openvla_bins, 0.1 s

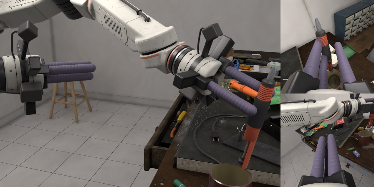R -105 -48 648, 88 -10 46, 44 -17 -88, 10. L 195 20 534, 64 48 -60, -74 19 -64, 37. Camera 1347, 0 -94 -33

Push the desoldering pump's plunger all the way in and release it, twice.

128 128 128 128 128 128 22 126 136 132 128 128 128 62
